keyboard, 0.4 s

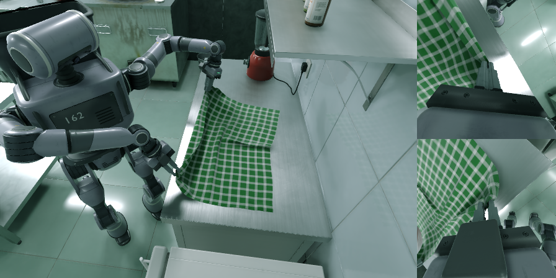R -133 719 522, 47 88 -3, -67 33 -66, 12. L -10 695 1026, -24 96 -16, -61 -2 79, 2. Camera 1704, -1 72 69, 100 1 0

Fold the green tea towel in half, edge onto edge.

R> a35 f21 w3 k10 q23 j5 x4 L> a75 f38 w19 k3 e21 j6 x2
